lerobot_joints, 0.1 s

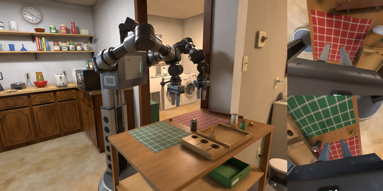R joints 111 8 -118 101 -62 16 120, 501 -79 1005, 0 0 -100, -88 47 0, 32. L joints 110 10 -125 82 -61 24 43, 595 143 1006, 0 -1 -100, 88 -47 0, 32. Torso joints 779. Base. Camera 884 -966 1273, -56 80 -21, 82 57 -4
{"right_j1.pos": 110.6, "right_j2.pos": 8.3, "right_j3.pos": -117.5, "right_j4.pos": 101.5, "right_j5.pos": -62.2, "right_j6.pos": 15.6, "right_j7.pos": 120.0, "right_grip.pos": 29, "left_j1.pos": 109.9, "left_j2.pos": 10.4, "left_j3.pos": -125.5, "left_j4.pos": 81.7, "left_j5.pos": -60.7, "left_j6.pos": 23.8, "left_j7.pos": 43.4, "left_grip.pos": 29, "t1.pos": 779.3, "forward.pos": 0.0, "left.pos": 0.0, "turn_left.pos": 0.0}

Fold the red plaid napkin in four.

{"right_j1.pos": 110.7, "right_j2.pos": 8.6, "right_j3.pos": -117.5, "right_j4.pos": 101.7, "right_j5.pos": -62.2, "right_j6.pos": 15.5, "right_j7.pos": 120.0, "right_grip.pos": 29, "left_j1.pos": 109.9, "left_j2.pos": 10.1, "left_j3.pos": -125.4, "left_j4.pos": 81.6, "left_j5.pos": -60.9, "left_j6.pos": 23.9, "left_j7.pos": 43.5, "left_grip.pos": 29, "t1.pos": 779.3, "forward.pos": 0.0, "left.pos": 0.0, "turn_left.pos": 2.8}
